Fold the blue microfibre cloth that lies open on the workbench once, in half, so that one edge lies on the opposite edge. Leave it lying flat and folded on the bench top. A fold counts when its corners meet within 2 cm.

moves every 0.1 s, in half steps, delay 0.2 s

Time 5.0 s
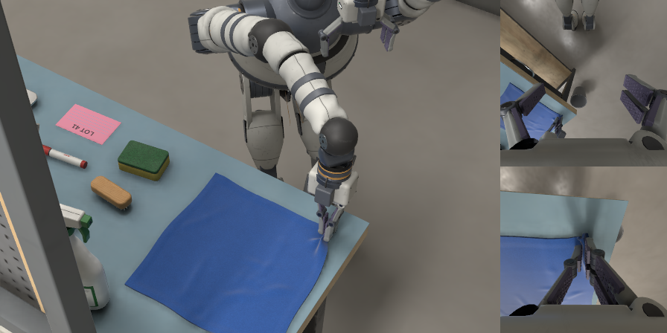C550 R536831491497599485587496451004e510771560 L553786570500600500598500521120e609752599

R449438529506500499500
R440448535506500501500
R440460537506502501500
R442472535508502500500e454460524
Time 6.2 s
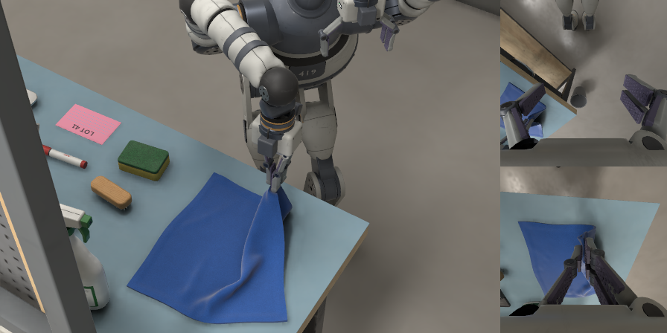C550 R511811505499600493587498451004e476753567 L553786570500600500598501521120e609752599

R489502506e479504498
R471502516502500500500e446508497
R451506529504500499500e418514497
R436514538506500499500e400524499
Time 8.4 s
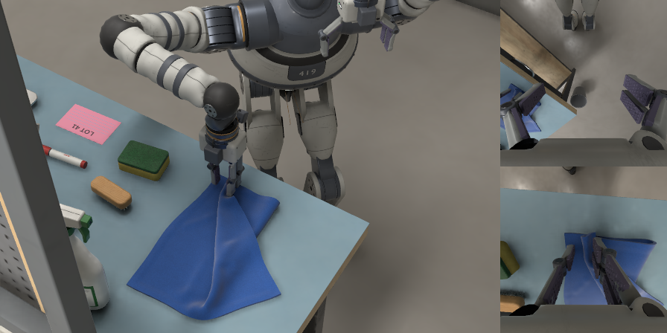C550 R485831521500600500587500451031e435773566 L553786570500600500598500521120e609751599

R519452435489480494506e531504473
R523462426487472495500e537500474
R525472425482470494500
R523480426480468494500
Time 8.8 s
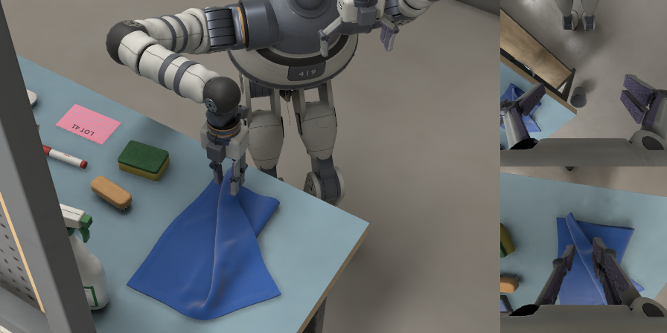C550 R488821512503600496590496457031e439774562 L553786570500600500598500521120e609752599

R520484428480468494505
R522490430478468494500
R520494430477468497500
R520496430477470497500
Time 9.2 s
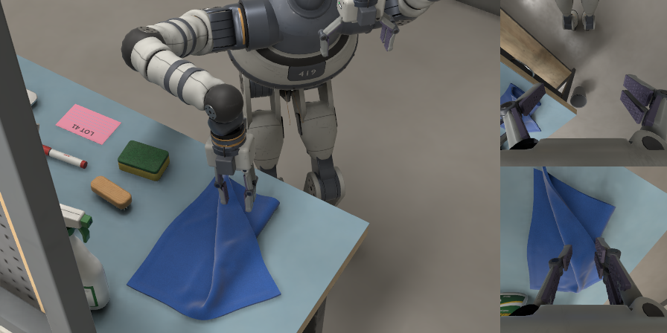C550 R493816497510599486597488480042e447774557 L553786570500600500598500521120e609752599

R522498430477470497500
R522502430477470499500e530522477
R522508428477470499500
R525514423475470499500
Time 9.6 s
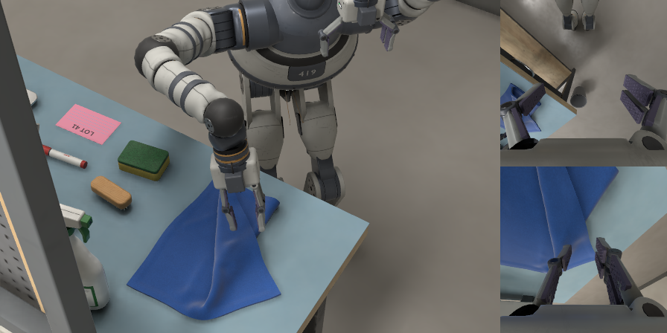C550 R497815482517595475599484506042e454776553 L553786570500600500598500521120e609752599

R525516423476472501500
R519520437480480502500
R515522454484486501500
R507514476
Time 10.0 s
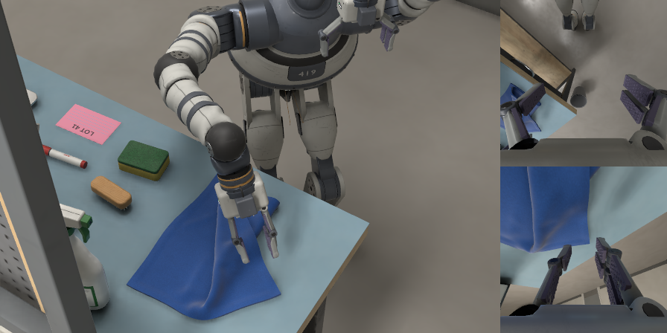C550 R502818466524591465594486530042e464782547 L553786570500600500598500521120e609752599

R502504491
hold
R500500498498500500500
hold
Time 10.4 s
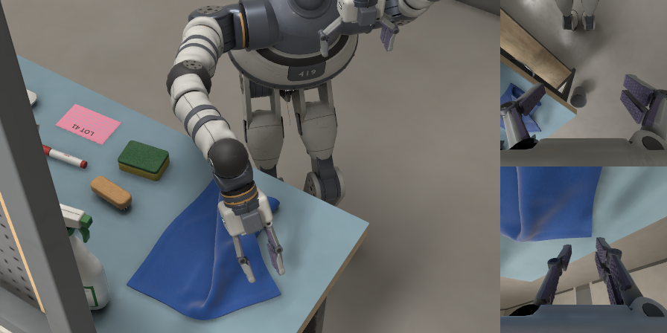C550 R504821460526588461592489536042e469785545 L553786570500600500598500521120e609752599

R500504500
R500518500
R500534500502500500500
R500540498
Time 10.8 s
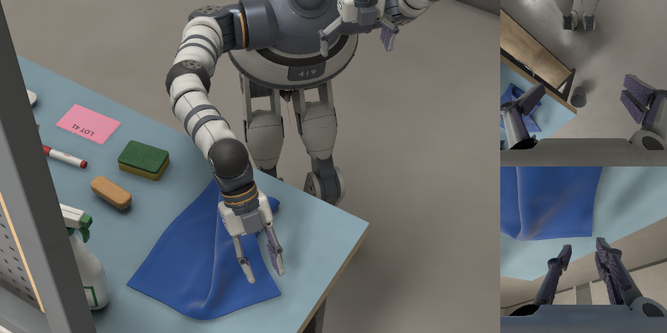C550 R504821460526588460592489536042e468785545 L553786570500600500598500521120e609752599

R498538500502498502500
R498528500
R500522500502500500500
R500516500
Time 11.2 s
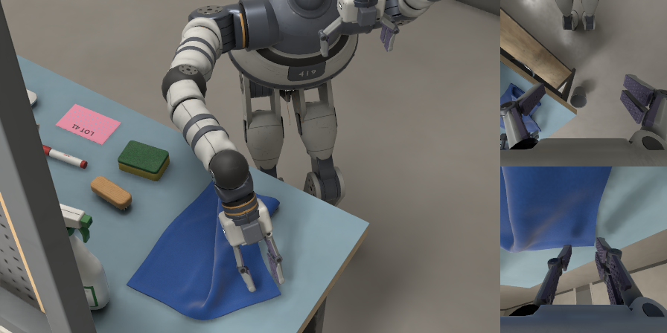C550 R504829460526589461592489537042e466788545 L553786570500600500598500521120e609752599

R500512500500500500484
R496506499
R493504497500500500490
R489504494502500500490
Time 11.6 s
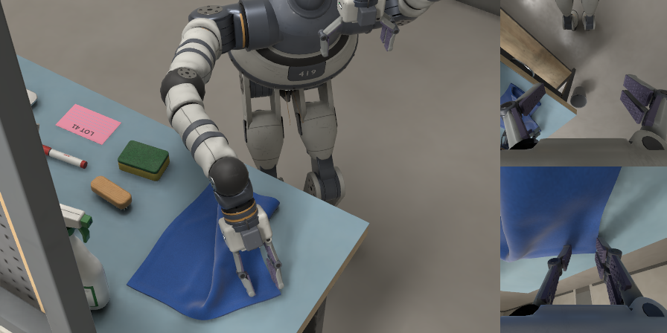C550 R504833460526589462592489537042e465790544 L553786570500600500598500521120e609752599

R485504495502500502490
R485504495500500502490
R487504495498500500490
R491504496500500500490
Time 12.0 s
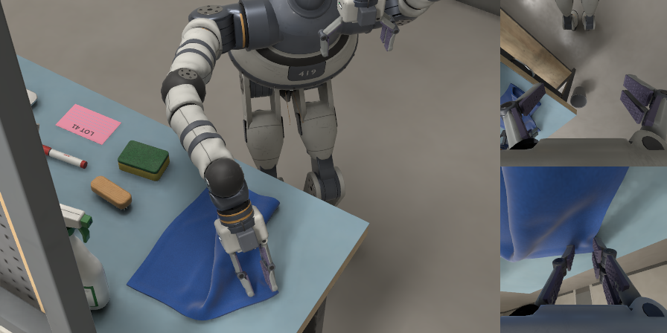C550 R502833459526589463592488537032e466790544 L553786570500600500598500521120e609752599

R495504497500500502492
R500502498500500502492
R500496500500500500491
R496484501500502500492
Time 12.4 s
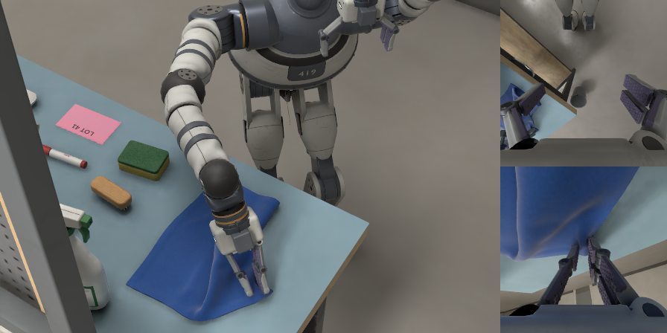C550 R500832459526589462592488537019e465790544 L553786570500600500598500521120e609752599

R491468504500504500500
R479450506502514500500
R465442509502524500500e489476508
R455446509504530501500e488478513
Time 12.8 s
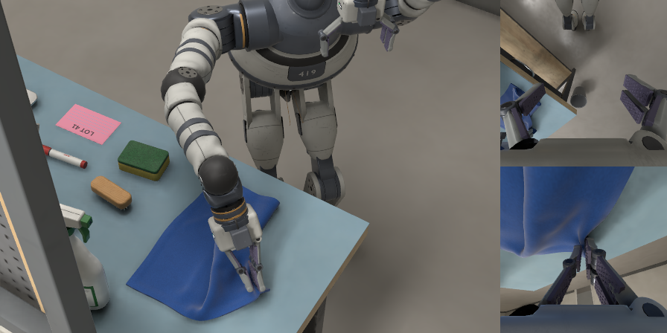C550 R499829459526589462593488535007e465789545 L553786570500600500598500521120e609752599

R448458507506532501500
R444462506504532499500
R442482508506532499495
R442482506504530499500
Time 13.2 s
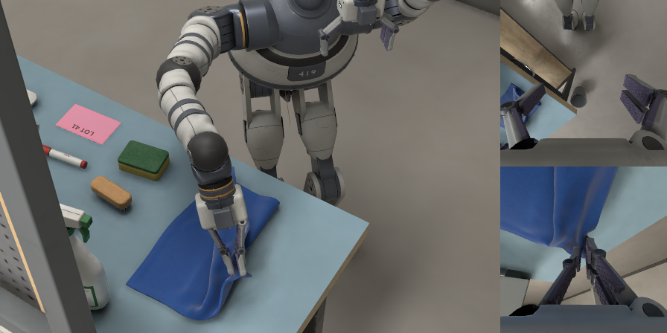C550 R490817461518590460598487515006e464783547 L553785570500600499598501521120e609751600

R452490504502526502500
R472496502502516502500
hold
hold
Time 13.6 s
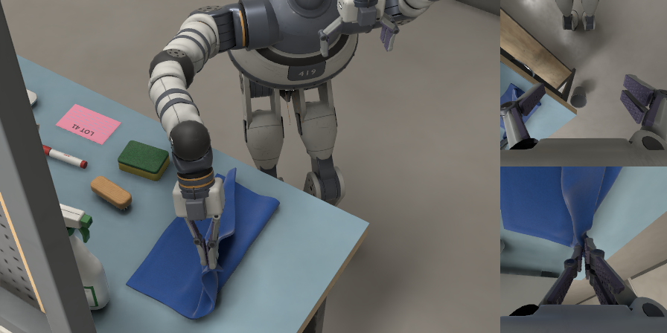C550 R479814462511591459599486495004e460781549 L553786570500600500598500521120e609751599

R500500500
hold
hold
hold
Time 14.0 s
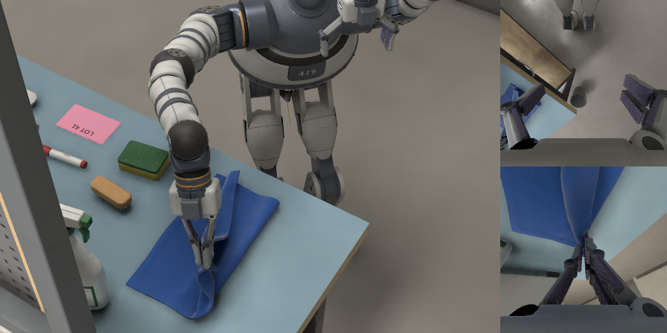C550 R477813462508591460599487491004e461781549 L553786570500600500598500521120e609751599

R480500502500512500500
R458502505502522500500
R442508506504528497500
R433516504504532499500
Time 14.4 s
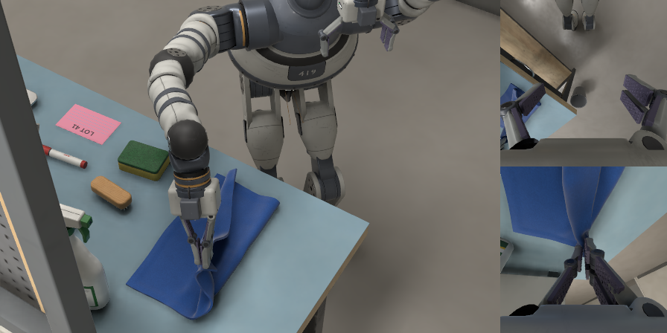C550 R475813462507591459598487487004e459780549 L553786570500600500598500521120e609751599

R433528504502534500500
R433540504502534500500
R443548502500526500500
R457548499500518500500
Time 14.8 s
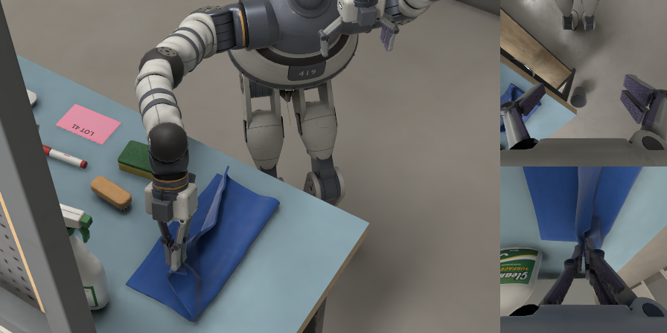C550 R462817463499592461593486465004e454781550 L553786570500600500598500521120e609751599

R471542498e478524503
R483530497500502500527
R493518497
R500506498
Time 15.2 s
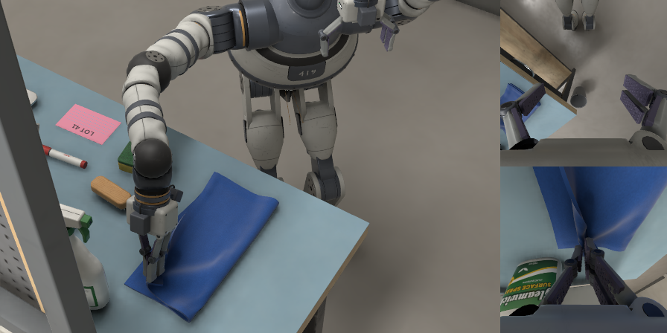C550 R452827463494592462587486452004e448785551 L553786570500600500598501521120e609752599

hold
hold
R500500500
hold
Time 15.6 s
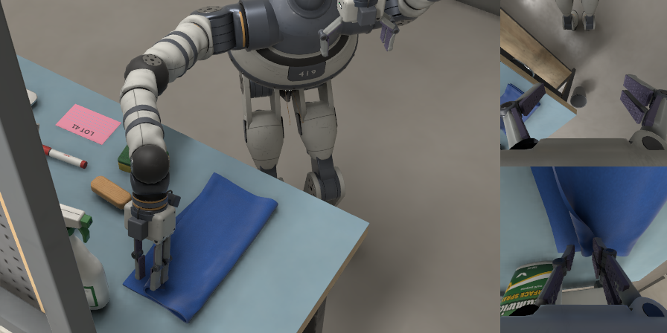C550 R451829463494592461587486452031e447787551 L553786570500600500598500521120e609752599

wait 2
R499482504498500500500
R502460508498500500523
R508440519
R516428529504500499540
R526430544512500498540
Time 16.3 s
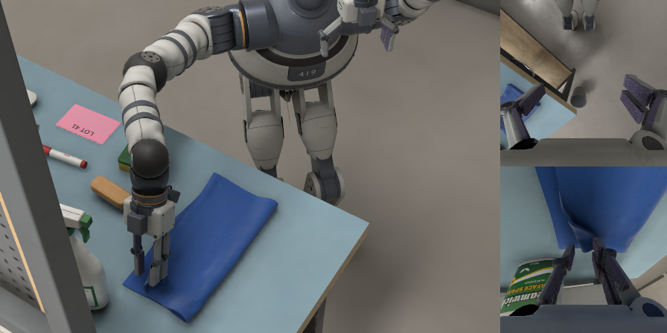C550 R451825463493592460587486452031e447785552 L553786570500600500598500521120e609752599

R536438556518500496540
R542452563522500495540
R540462563522500495535
R532474553520500496500
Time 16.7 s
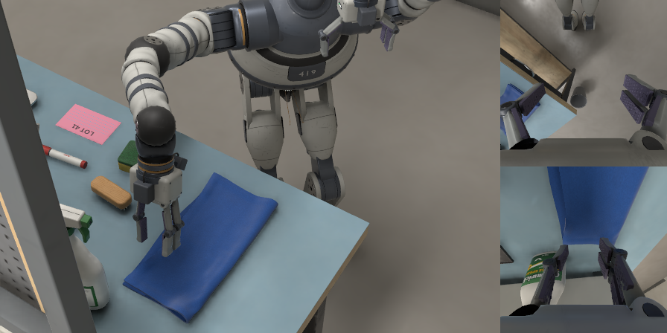C550 R455812471495594465587487452053e449777555 L553786570500600500598500521120e609752599

R525486540518500496500
R515496521
hold
hold
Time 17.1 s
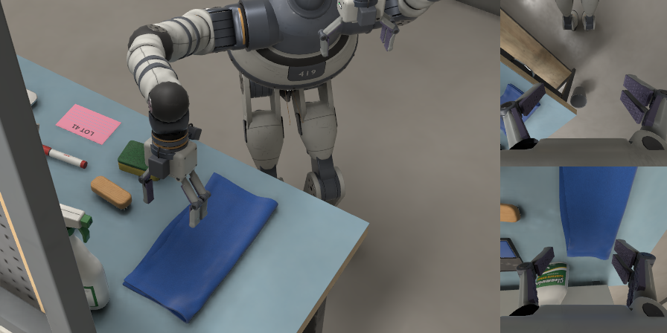C550 R463804484498598479586492450101e450772557 L553786570500600500598500521120e609752599

R500500500502500500500
hold
hold
hold
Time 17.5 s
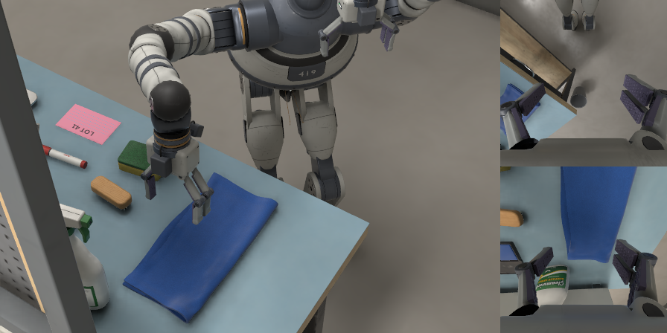C550 R464804484498598481586492450100e451772557 L553786570500600500598500521120e609752599

hold
hold
hold
hold
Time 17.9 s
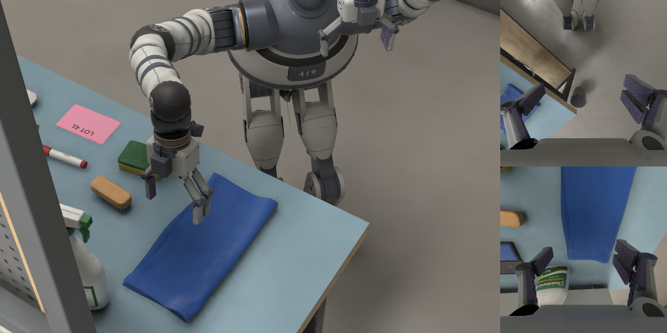C550 R464804484498598481586492450100e451772557 L553786570500600500598500521120e609752599

hold
hold
hold
hold
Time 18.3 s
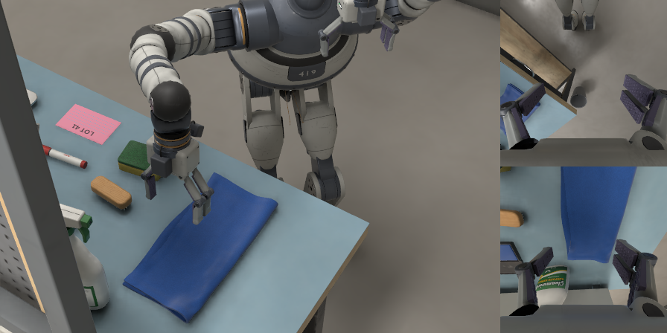C550 R464804484498598481586492450100e451772557 L553786570500600500598500521120e609752599

done
